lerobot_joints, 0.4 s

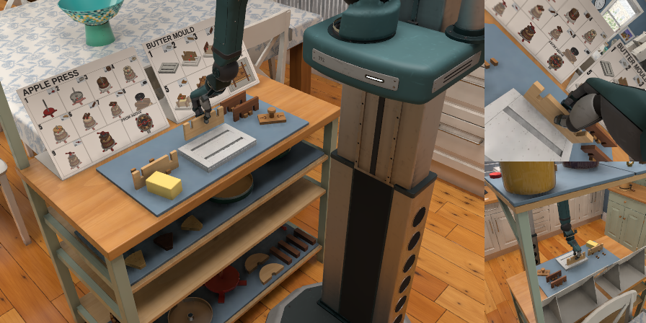R joints 90 84 84 -25 -3, 71 -564 100, -3 0 -100, 4 -100 0, 5, tips 16 35 124, 21 55 125, 4 54 126. Torso joints 965. Base. Camera 934 594 961, -54 -61 -59, -73 68 -4
{"j1.pos": 90.2, "j2.pos": 83.6, "j3.pos": 84.4, "j4.pos": -24.8, "j5.pos": -2.9, "grip.pos": 5, "thumb_x.pos": 15.8, "thumb_y.pos": 34.5, "thumb_z.pos": 124.4, "index_x.pos": 20.9, "index_y.pos": 54.7, "index_z.pos": 125.5, "middle_x.pos": 4.2, "middle_y.pos": 53.9, "middle_z.pos": 125.5, "t1.pos": 964.5, "forward.pos": 0.0, "left.pos": 0.0, "turn_left.pos": 0.0}

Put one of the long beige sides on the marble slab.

{"j1.pos": 89.5, "j2.pos": 83.5, "j3.pos": 88.6, "j4.pos": -27.8, "j5.pos": -4.8, "grip.pos": 0, "thumb_x.pos": 15.9, "thumb_y.pos": 49.6, "thumb_z.pos": 119.4, "index_x.pos": 20.2, "index_y.pos": 45.2, "index_z.pos": 121.8, "middle_x.pos": 4.6, "middle_y.pos": 46.3, "middle_z.pos": 121.7, "t1.pos": 964.5, "forward.pos": -0.2, "left.pos": 0.0, "turn_left.pos": 0.0}
